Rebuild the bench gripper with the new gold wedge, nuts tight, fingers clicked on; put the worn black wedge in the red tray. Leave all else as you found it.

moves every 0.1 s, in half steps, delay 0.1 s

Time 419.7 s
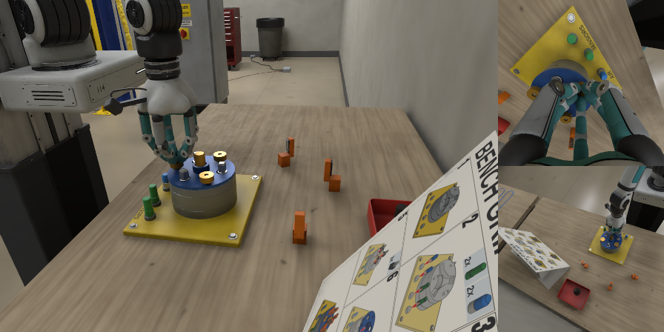C527 R460570396500600500503500600011t500486647i513496646m508511646r492511646l487496647e414424430

R497500501500398500500
R500500500500410500500
R499506497500448500500
R498512499500492500500
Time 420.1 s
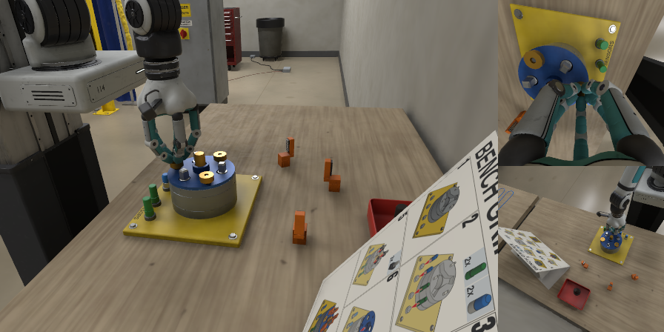C527 R460571396500600500438500578011t500486647i513496646m508511646r492511646l487496647e415424430

R496510500500546500500
R496510500500586500500l499499500
R496510500500600500500
R497510501500604500500r499501501
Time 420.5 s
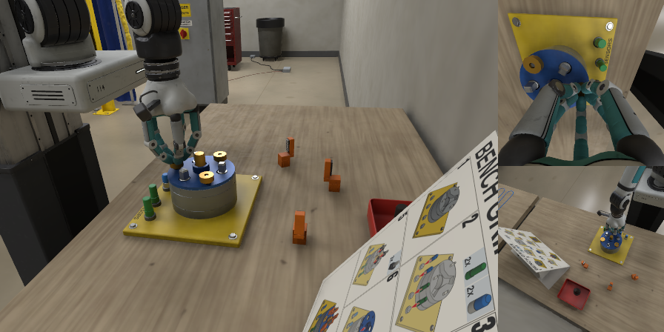C527 R460571396500600500473500596011t500486647i513495646m508511646r492511646l487496646e415424430

R498510499502604501500m500501501
R498510499502604501500i501501501r499501501l500499501
R498510499499604502500
R498510499499604502500m500502501
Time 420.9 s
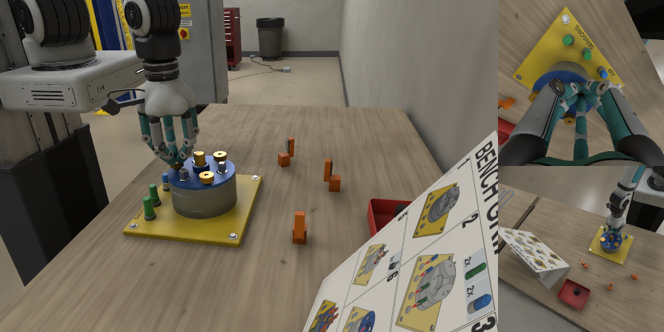C527 R460571396500600500540500592011t500486647i513495646m508510646r492511646l487496646e415424430

R498510499500604500500i501501501
R498510499500604500500r498501501l499498501
R498510499500604500500m499502501
R500510500500604500500
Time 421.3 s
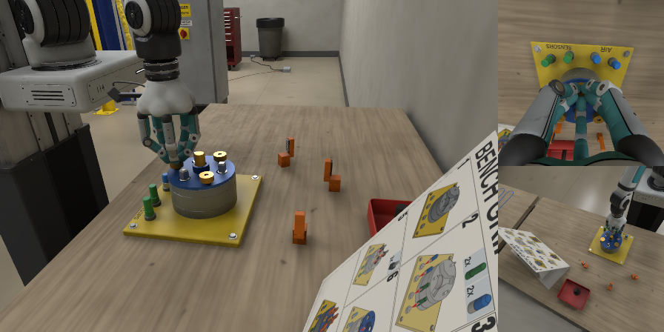C527 R460571396500600500593500537011t500486647i513496646m508511646r492511646l487496646e415424430

R501510498500602500500
R499510497500602500500m500502502r498502502
R499510497500604500500
R499510497500604500500m500503502
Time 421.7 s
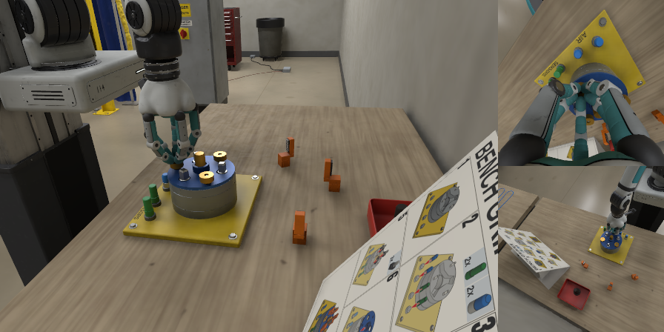C527 R460571396500600500592500461011t500486647i513495646m508510646r492511646l487496646e415424430

R499510497500604500500
R496510499500604500500
R496510499502604501500m500504502
R496510499502604501500i502502502r498503502l498499502
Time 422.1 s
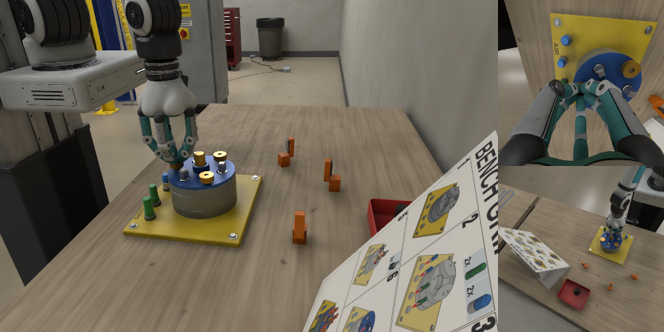C527 R460571396500600500529499404010t500486647i513495647m508510647r492510646l487495646e415424430

R496510499500604500500m500505502
R496512499499604502500r498504502
R496512499501604503500i502502501m501505501l498499501
R496512499502604501500i503502501
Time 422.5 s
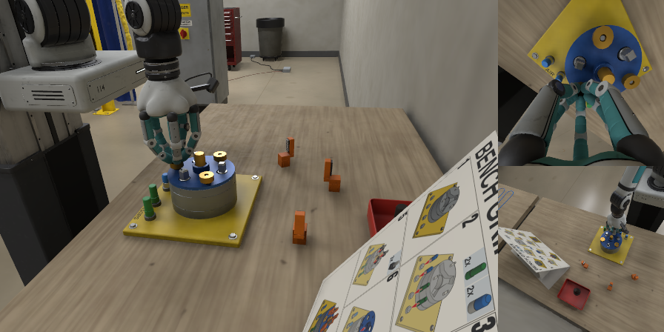C527 R460571396500600500453500412011t500486647i512495647m507511647r492511647l487496647e415424430

R496512499500604500500
R496512499500604500500i503502501m502503501
R496512499500602500500m501499500r498504501l498499501
R496512499500602500500i504502501m500497499
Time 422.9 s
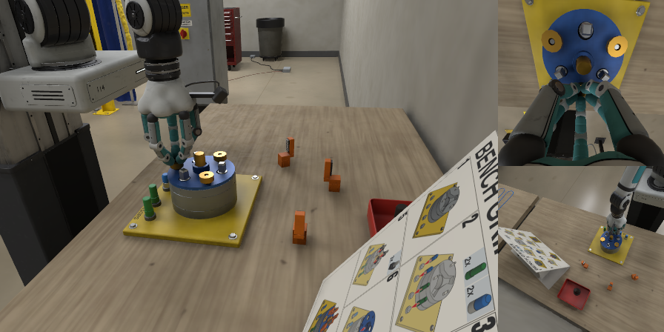C527 R460571396500600500408500461013t500486647i512495647m508515648r492511647l487496647e415424430

R496512500502604501500
R496510500502592501500i504502501
R496510500499552502500r499503502
hold
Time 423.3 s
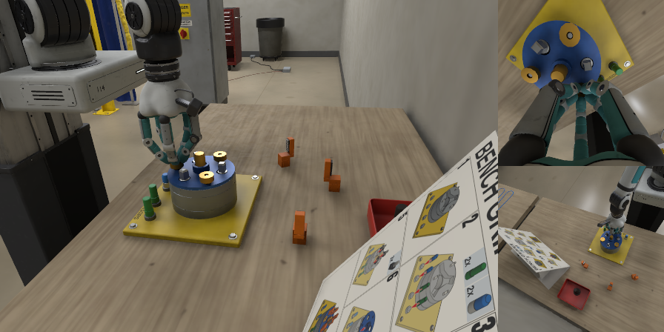C527 R460571396501600500406500533013t500486647i513496646m509512647r491512646l487496646e415424430

Rl498498502
Rm499499500
R496508500i504501502
R496502500m499498500l497497502
R496498500500490500500m499498499
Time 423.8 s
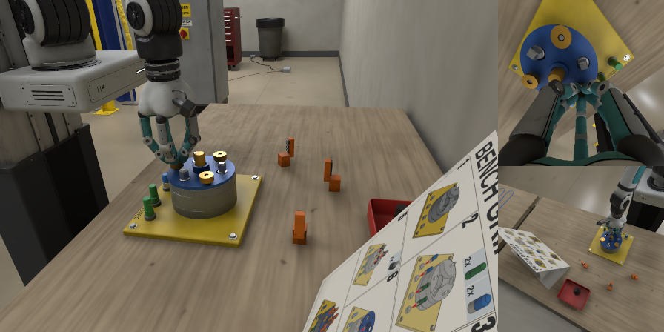C527 R460571396500600500408500539012t500486647i514497647m508512647r492512647l487496647e415424430

R496498499500452500500m500499499r499502502
R498498499500416500500i498499499r500500501l498499501
R498498499500402500500m500501500r501498499l501501499
R498498499500398500500i497499499r501497498l502502499
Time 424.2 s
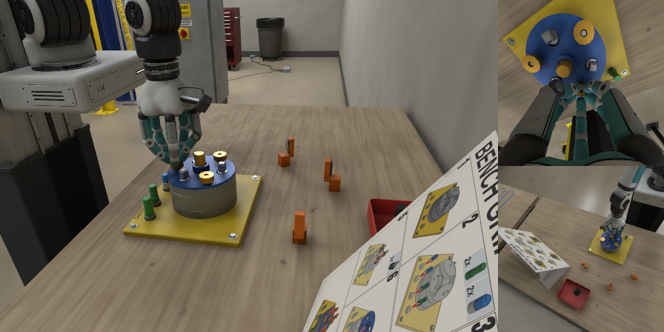C527 R460571396500600500400500495013t500486647i516496648m508511646r491514648l485494648e414424430

R498500499500398500500
R500500500500400500500
R500500500500400500500
R498498499500400500500
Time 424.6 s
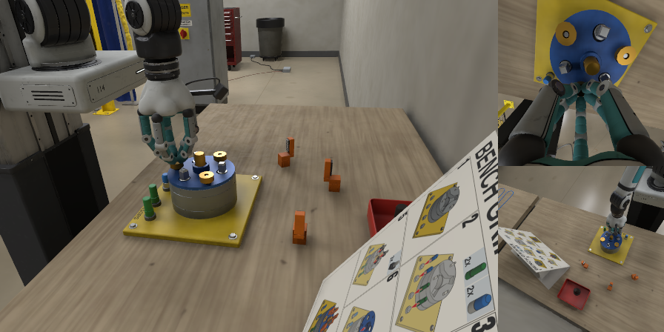C527 R460571396500600500440500420012t500486647i513496647m508511646r492511647l487495647e414424430

R498498499502400501500
R498500499502398501500
R498500499500398500500
R498500499500400500500
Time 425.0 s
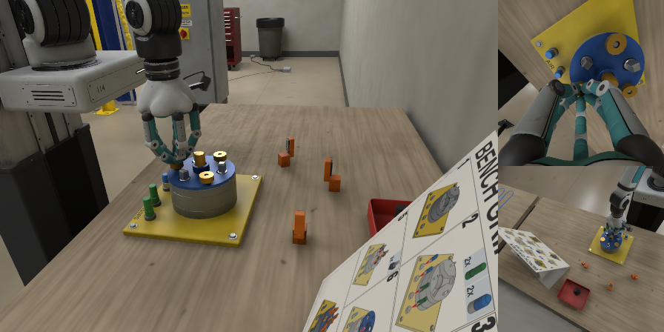C527 R460571396500600500504500400012t500486647i513496647m508511646r492511646l487495647e414424430

R498500499500400500500
R498500499500400500500
R498498499500400500500
R500498500500398500500
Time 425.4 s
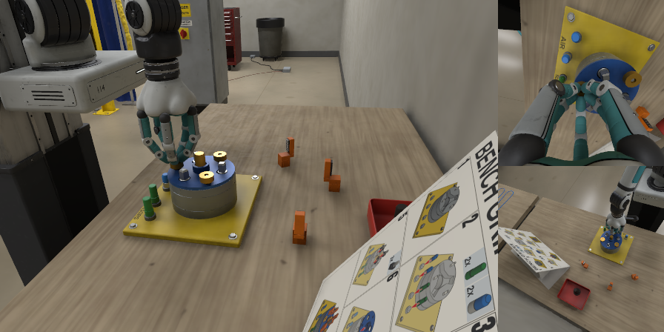C527 R460571396500600500579500439012t500486647i513496647m508511646r492511646l487495647e414424430

R500500500500398500500
R498500499500400500500
R498498499500400500500
R498498499500400500500
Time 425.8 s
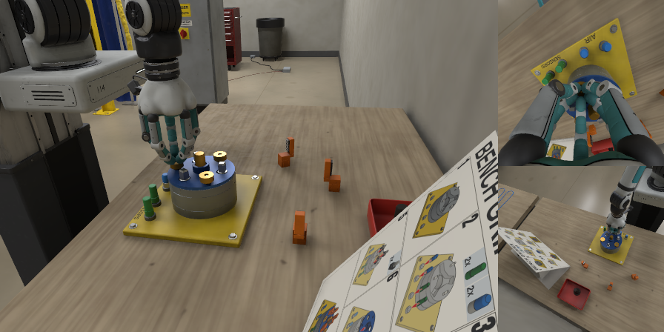C527 R460571396500600500600500503012t500486647i513496647m508511646r492511646l487495647e414424430

R498500499500398500500
R498500499500398500500
R500500500500400500500
R500498500500400500500
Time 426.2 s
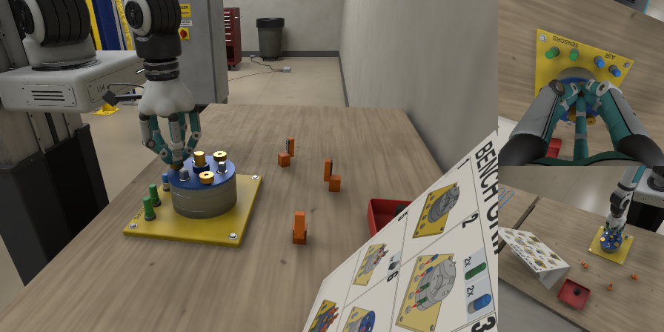C527 R460571396500600500562500579012t500486647i513496647m508511646r492511646l487495647e414424430

R497498501500400500500
R497500501500400500500
R498500499500398500500
R499498497500398500500
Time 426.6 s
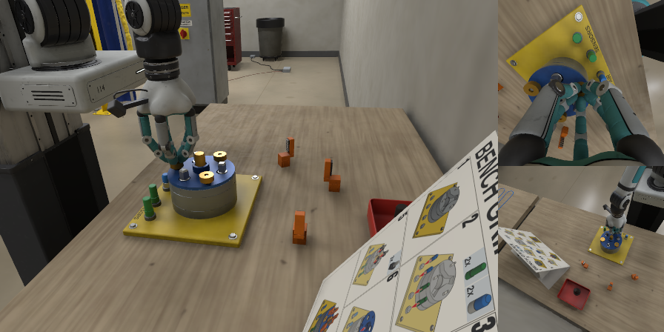C527 R460571396500600500489500599012t500486647i513496647m508511646r492511646l487495647e414424430

R498498499500400500500
R498504499500416500500
R498514499500456500500
R497520501500504500500
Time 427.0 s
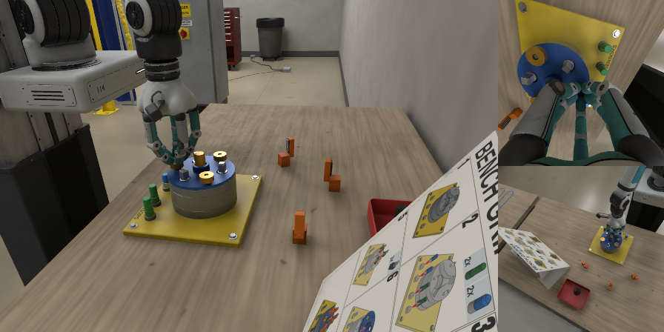C527 R460571396500600500437500578011t500486647i513496647m508511646r492511646l488496646e415424430

R497520501500554500500
R498520499500590500500m500501501l498501501
R496518499500602500500r499501501
R498518499500604500500r499501502
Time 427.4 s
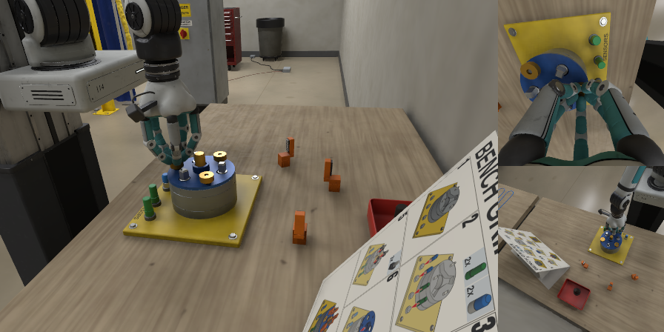C527 R460571396501600500486500599011t500486647i513496647m509510646r493511646l488495646e415424430

R498518499501604503500l497501502
R498518499501604503500m499502502r498502502
R496518499499604502500m499503502
R496518499499604502500i500501499l496501502
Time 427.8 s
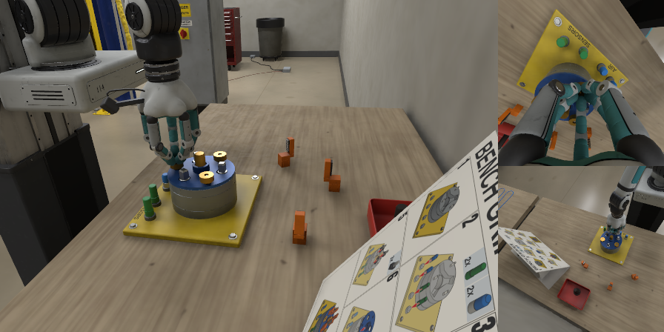C527 R460571396500600500560500580010t500486647i513495647m509510646r493510646l488496646e415424430

R498518499499604502500m499503502r497502502
R498518499499604502500
R496518499500602500500m499504503r497503503l496501503
R496518499502602501500l495501503
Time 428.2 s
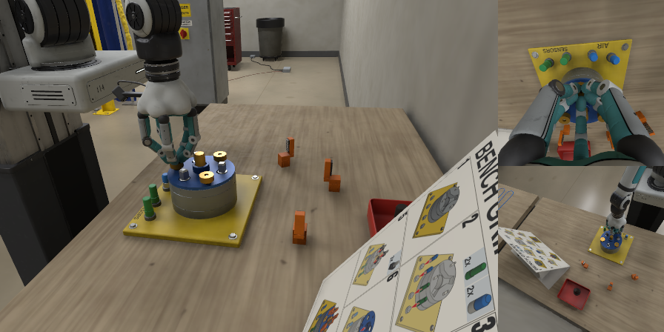C527 R460571396501600499597500524010t500486647i514496646m509510646r493510646l488495646e415424430

R496518499501604503500m499505503r496503503
R499520497501604503500
R496520499502604501500r496504502
R496520499502604501500m499506503
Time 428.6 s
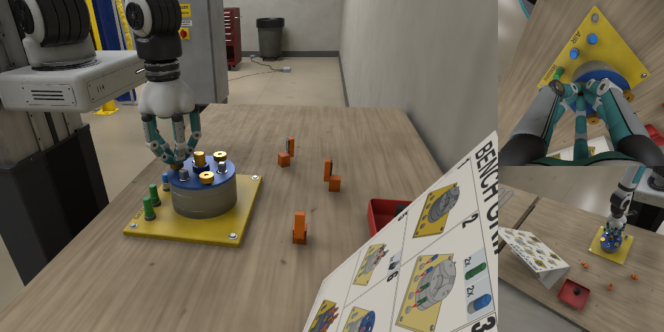C527 R460571396501600500586499449010t500486647i514496646m508509646r493510646l488495646e415424430

R496520499501604503500l494501503
R496518499501604503500m498507503r495504503
R496518499502604501500m498509503
R496520499502604501500r494502503l495497503
